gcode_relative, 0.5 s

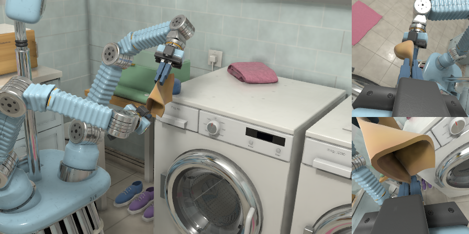R 429 158 6, -34 91 -25, 82 15 -56, 7. L 450 205 129, 12 -71 -69, -92 -34 18, 7. Camera 1328 -876 545, -56 75 -37, 80 61 3

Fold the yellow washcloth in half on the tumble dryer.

T1 G91 G1 X0.0 Y0.0 Z0.0 A0.0 B0.0 C0.0 S7.6
T2 G91 G1 X0.0 Y0.0 Z0.0 A0.0 B0.0 C0.0 S0.0
